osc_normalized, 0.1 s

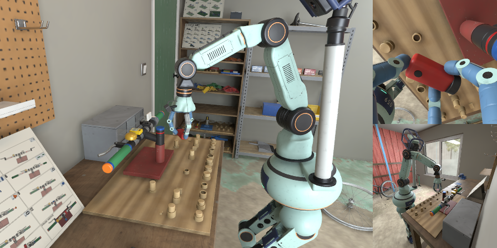R 436 159 1058, 1 1 -100, 51 -86 0, 44, tips 0 -43 146, 21 11 146, -21 11 146. Base. Camera 283 1038 1410, 14 -93 -34, -98 -17 5

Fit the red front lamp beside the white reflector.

[0.115, -0.056, 0.091, -0.007, -0.002, 0.195, 0.59, 0.000, 0.000, 0.000, 0.000, 0.000, 0.000, 0.000, 0.000, 0.000, 0.000, 0.000, 0.000]
